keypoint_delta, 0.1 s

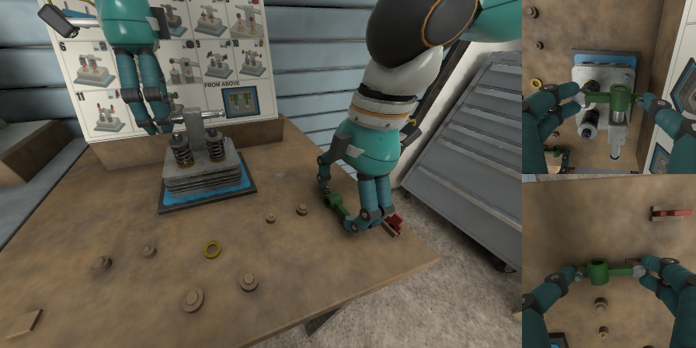R 134 229 199, 1 100 0, 31 0 -95, 72, tips 0 -47 145, 12 43 145, -12 42 144. L -163 112 281, -1 100 -4, -29 4 96, 67, tips 0 45 145, 12 -40 142, -12 -39 142. Base. Head -17 40. Camera 251, 0 64 77, 100 0 0

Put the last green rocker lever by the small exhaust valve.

R500500500502500496499500504t500497500i500495493m500498497 L513499504504499486496501514t500489499i500507499m500508499 B500500500 E501500
